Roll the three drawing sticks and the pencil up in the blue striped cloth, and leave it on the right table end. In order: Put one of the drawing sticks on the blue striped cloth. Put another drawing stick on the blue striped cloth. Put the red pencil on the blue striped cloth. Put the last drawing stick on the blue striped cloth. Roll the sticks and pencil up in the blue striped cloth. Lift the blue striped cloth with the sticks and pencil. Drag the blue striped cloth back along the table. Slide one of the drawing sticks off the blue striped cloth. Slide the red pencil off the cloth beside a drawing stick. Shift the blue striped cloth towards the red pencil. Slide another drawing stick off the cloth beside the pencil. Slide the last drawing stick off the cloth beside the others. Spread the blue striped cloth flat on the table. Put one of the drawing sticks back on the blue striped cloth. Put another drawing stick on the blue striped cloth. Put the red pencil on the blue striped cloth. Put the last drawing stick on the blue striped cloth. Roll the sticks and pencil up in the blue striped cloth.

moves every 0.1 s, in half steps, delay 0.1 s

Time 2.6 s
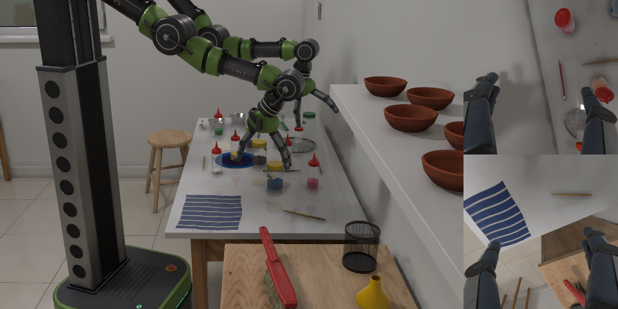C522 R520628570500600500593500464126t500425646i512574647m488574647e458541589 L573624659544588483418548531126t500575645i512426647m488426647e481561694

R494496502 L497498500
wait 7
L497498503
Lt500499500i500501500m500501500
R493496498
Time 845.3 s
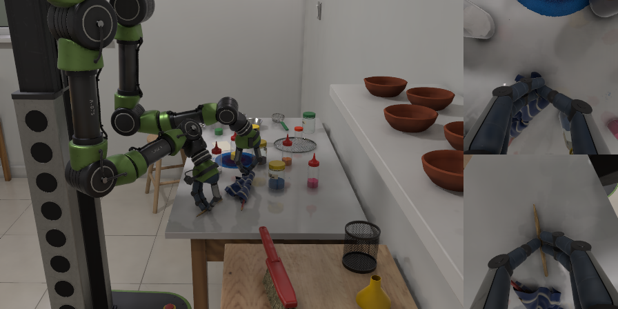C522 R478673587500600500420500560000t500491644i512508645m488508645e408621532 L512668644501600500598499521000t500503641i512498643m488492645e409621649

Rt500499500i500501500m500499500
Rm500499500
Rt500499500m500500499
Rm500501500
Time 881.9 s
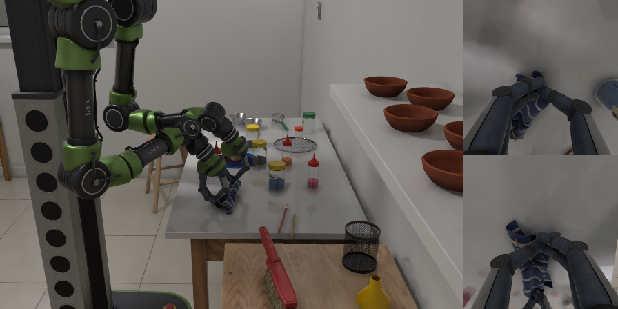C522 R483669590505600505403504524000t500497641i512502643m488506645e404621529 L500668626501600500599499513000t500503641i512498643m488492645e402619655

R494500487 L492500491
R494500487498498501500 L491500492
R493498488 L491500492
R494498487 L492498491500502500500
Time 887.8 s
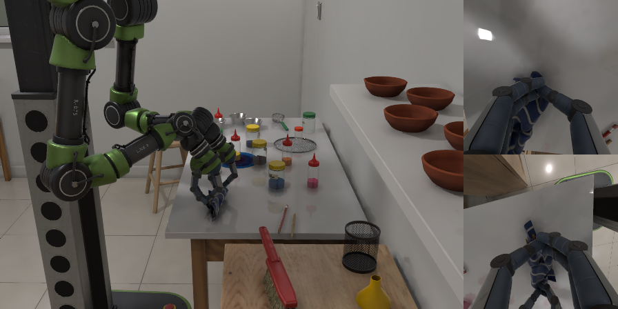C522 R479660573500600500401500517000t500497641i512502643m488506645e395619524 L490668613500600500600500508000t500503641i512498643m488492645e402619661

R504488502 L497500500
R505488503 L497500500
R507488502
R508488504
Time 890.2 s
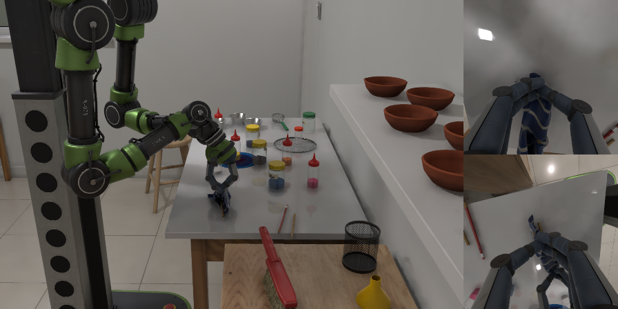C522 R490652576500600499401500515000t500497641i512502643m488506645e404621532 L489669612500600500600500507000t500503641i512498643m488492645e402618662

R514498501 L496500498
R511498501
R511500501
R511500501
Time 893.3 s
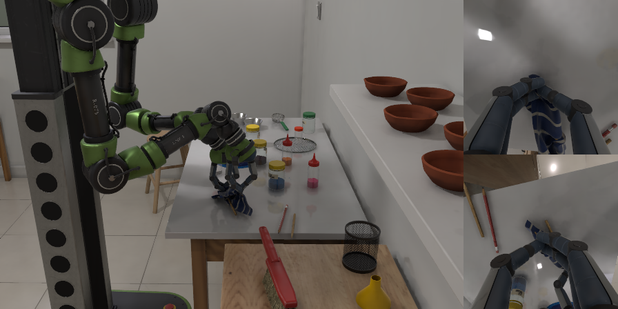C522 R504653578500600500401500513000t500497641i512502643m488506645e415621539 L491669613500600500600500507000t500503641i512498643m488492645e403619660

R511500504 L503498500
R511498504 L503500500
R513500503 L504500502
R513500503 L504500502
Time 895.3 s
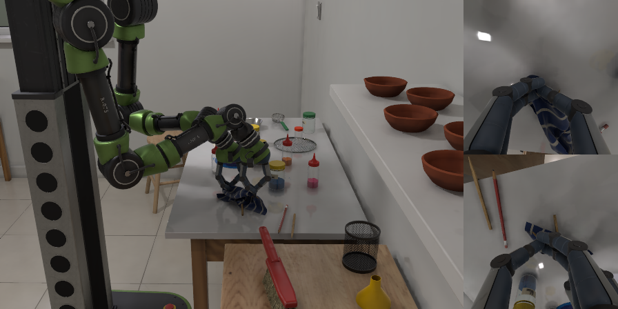C522 R515657583500600499401500513000t500497641i512502643m488506645e424620544 L496669614500600500600500507000t500503641i512498643m488492645e405620657

R509506505 L504498502
R508506506 L503498500
R506506508 L503498500
R506506508 L503498500
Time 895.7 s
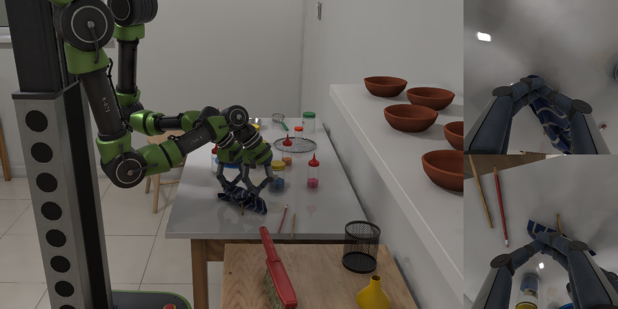C522 R517658584500600499401500513000t500497641i512502643m488506645e426620545 L497668615500600500600500507000t500503641i512498643m488492645e405620657

R506506508 L504498502
R506506508 L504498502
R506506508 L504498502
R505506509
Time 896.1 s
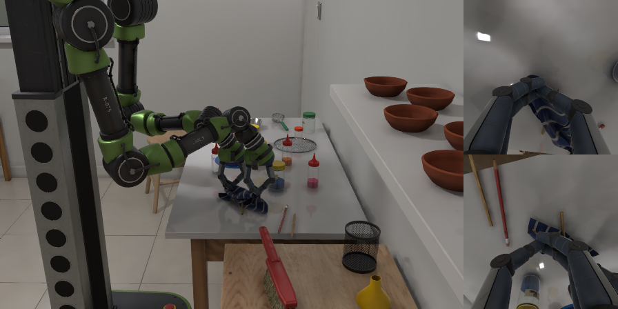C522 R518659585500600499401500513000t500497641i512502643m488506645e427620546 L498668615500600500600500507000t500503641i512498643m488492645e406620656

R505506509 L504500502
R505508509
R505508509 L504498502
R505506509 L504498502
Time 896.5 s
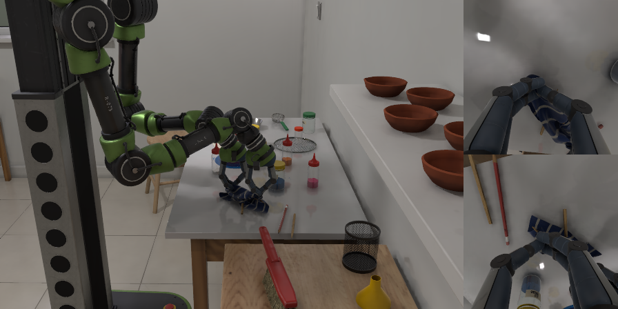C522 R519661587500600499401500513000t500497641i512502643m488506645e428620547 L499668615500600500600500507000t500503641i512498643m488492645e406620656

R505506509
R503506510 L503500500
R503506510 L503500500
R503508510 L504500502
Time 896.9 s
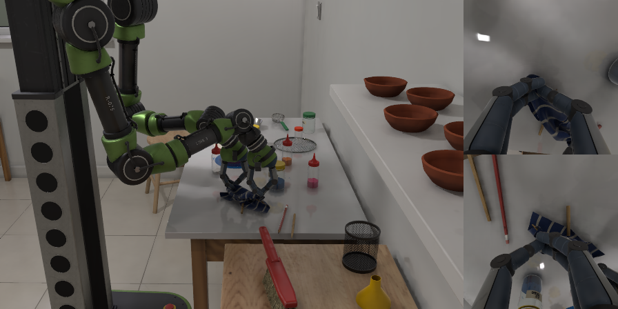C522 R520662589500600499401500513000t500497641i512502643m488506645e429619548 L500668616500600500600500507000t500503641i512498643m488492645e406620656

R503508510 L504500502
R503508510
R503508510 L503498500
R503508510 L503498500
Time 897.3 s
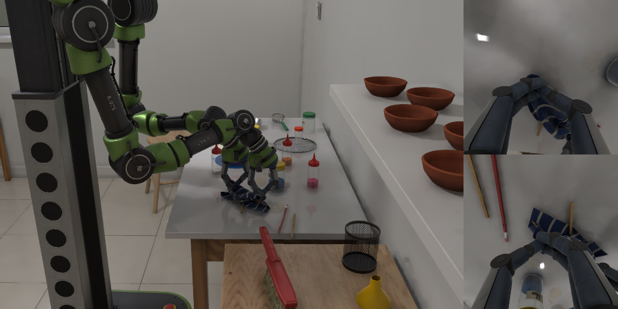C522 R521664591500600499401500513000t500497641i512502643m488506645e431619549 L501669616500600500600500507000t500503641i512498643m488492645e407620655

R502506509 L503498500
R502502506
hold
hold
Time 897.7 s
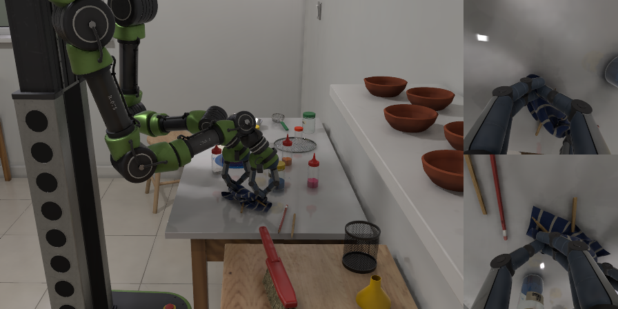C522 R522665592500600499401500513000t500497641i512502643m488506645e431619550 L501668616500600500600500507000t500503641i512498643m488492645e407620655

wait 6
Rt500511494i500492496m500487494
Rt500501499i500501500m500497498
Rt500488503i500512502m500508500
Rt500484504i500515503m500511501
Rt500483504m500512501 L499498498
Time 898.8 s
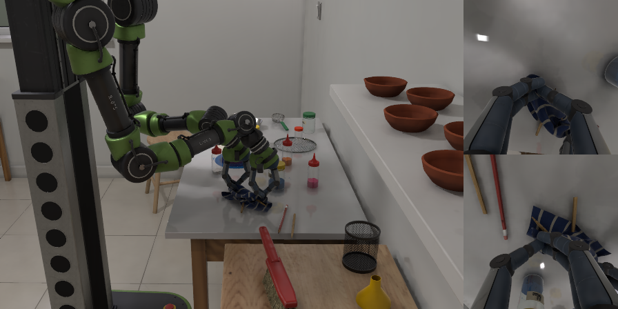C522 R522665592500600500401500513000t500495642i512505644m488508645e432619550 L501668616500600500600500507000t500503641i512498643m488492645e407620655

Rt500492502m500507501
hold
hold
Ri500501500
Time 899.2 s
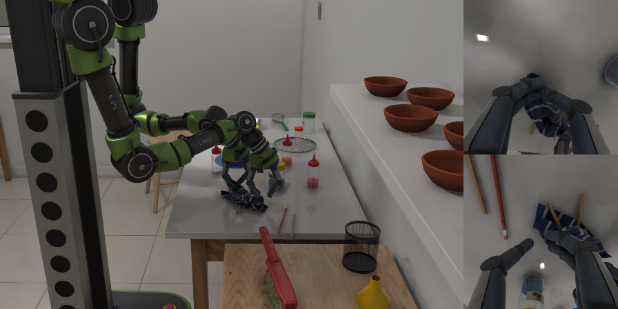C522 R522665592500600500401500513020t500480646i512517647m488518646e432619550 L501668616500600500600500507000t500503641i512498643m488492645e407620655

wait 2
R497498500
R496494498i500501500
R492490496
R489486493
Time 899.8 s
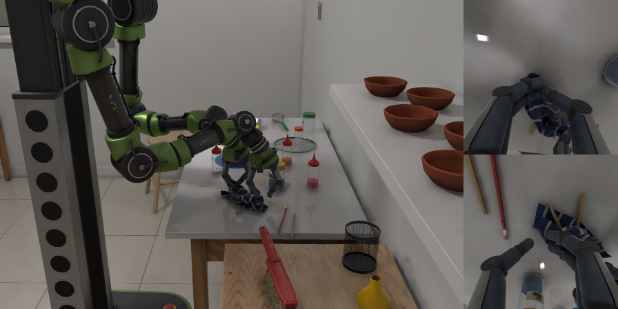C522 R522665592500600500401500513021t500480646i512518647m488518646e432619550 L501668616500600500600500507000t500503641i512498643m488492645e407620655

R485484491
R481482490501500502500i500499500
R474488487
R469492484t500501500
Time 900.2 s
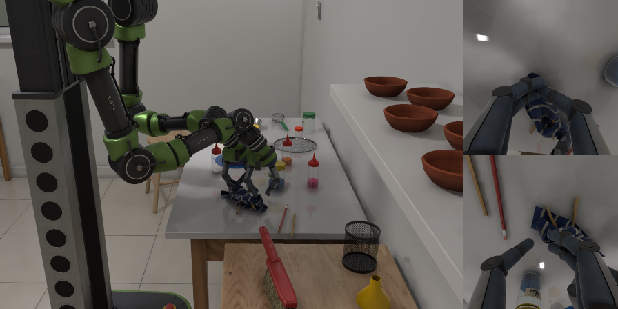C522 R520662591500600500401500513021t500480646i512518647m488518646e430619549 L501668616500600500600500507000t500503641i512498643m488492645e407620655

R465498482t500504499i500497499m500498500
R464500481t500502500i500498500
R464502481t500503499
R464502481t500501500m500498500
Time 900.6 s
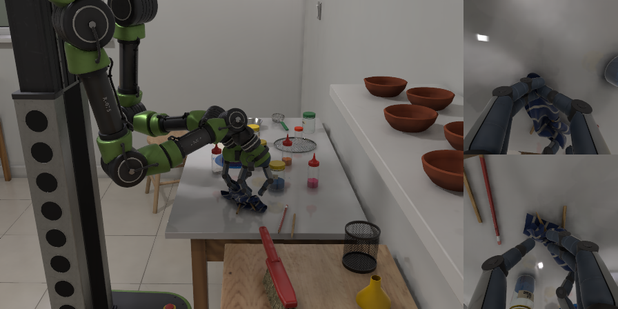C522 R515662588500600500401500513017t500483645i512516646m488517646e425620546 L501668616500600500600500507000t500503641i512498643m488492645e407620655

R465504482t500503499i500498499
R465506482t500500501i500499500
R469512487t500502499i500497499m500499499
R472518492t500499500i500500501m500500501
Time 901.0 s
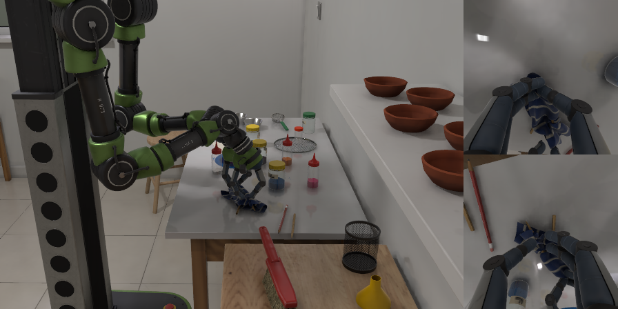C522 R509662585500600500401500513014t500485645i512515646m488515646e419621542 L501668616500600500600500507000t500503641i512498643m488492645e407620655

R479524496t500499500
R486526499m500500501
R493524501
R496522501
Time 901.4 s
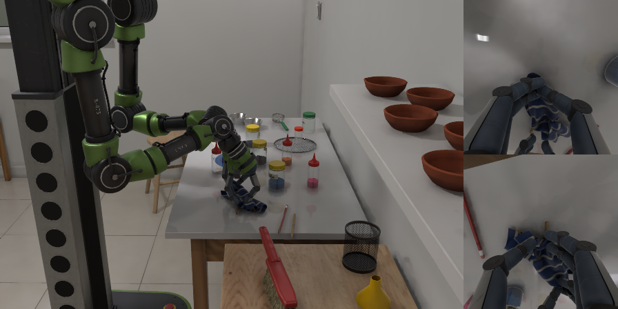C522 R505666584499600500401499513015t500484645i512515647m488516647e416621540 L501668616500600500600500507000t500503641i512498643m488492645e408620655

R497516503
R498510501
R497506500
hold
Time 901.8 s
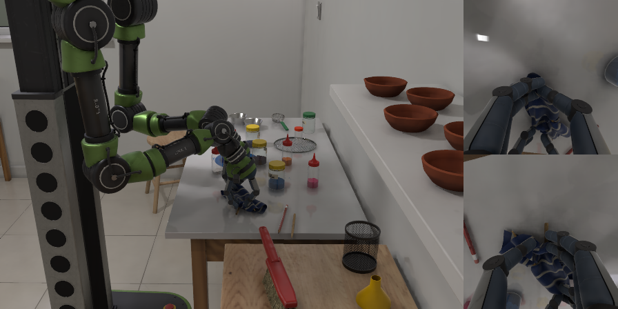C522 R504669584499600500401499513015t500484645i512515647m488515647e415621540 L501668616500600500600500507000t500503641i512498643m488492645e408620655

hold
hold
hold
hold
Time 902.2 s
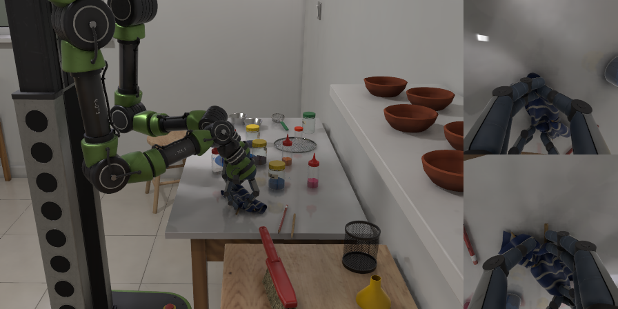C522 R504670584499600500401499513015t500484645i512515647m488515647e415621540 L501668616500600500600500507000t500503641i512498643m488492645e408620655

hold
hold
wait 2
R496498498500502500500
R492498496499504498500
